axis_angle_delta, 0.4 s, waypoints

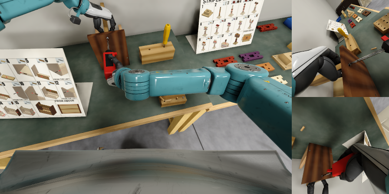R 472 125 989, 96 28 -5, -21 58 -78, 31, tips -10 23 119, 17 65 124, 5 73 125. L 649 172 990, 7 3 -100, -53 85 -1, 10, tips 4 -33 122, 22 -54 124, 3 -60 125. Base. Head 0 62. Camera 122 -1 1365, 47 0 -88, 0 -100 0

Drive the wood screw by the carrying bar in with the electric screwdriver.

right position: 1.3 0.2 0.2; rotation: 0.78 -0.44 -0.44 0.2; gripper: 1.4; thumb: 2.1 4.4 -1.5; index: 0.2 -2.5 -1.1; middle: -0.1 -1.7 -0.6
left position: 0.2 0.6 -1.0; rotation: 0.70 0.68 0.21 0.8; gripper: 0.0; thumb: 1.3 -4.3 -2.4; index: -0.3 1.9 -1.0; middle: 0.2 2.2 -1.3
base: 0.0 0.0 0.0
